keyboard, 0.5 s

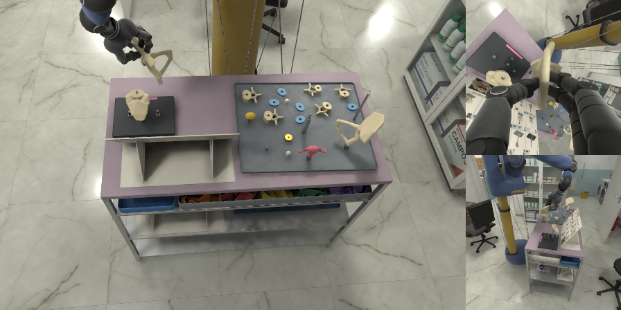R -247 934 936, 27 85 45, 63 -50 59, 7, tips 0 -16 176, 15 14 178, -15 14 178. Base. Camera 2159, 5 86 51, 100 -6 0

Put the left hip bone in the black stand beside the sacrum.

> a93 f38 s37 i1 q1 j3 x7
